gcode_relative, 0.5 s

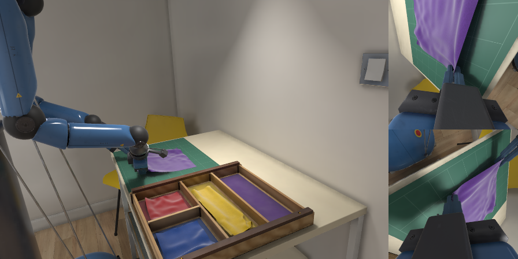R 370 -54 822, 10 55 -83, 22 80 56, 2. L 368 160 822, 64 -1 -77, -77 2 -64, 6. Base. Camera 195 -1021 1286, 37 88 -31, 91 -41 -7

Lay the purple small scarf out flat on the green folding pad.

T1 G91 G1 X-4.9 Y-0.4 Z-3.5 A0.0 B0.0 C0.0 S4.8
T2 G91 G1 X-5.4 Y0.1 Z-4.0 A0.0 B0.0 C0.0 S0.3
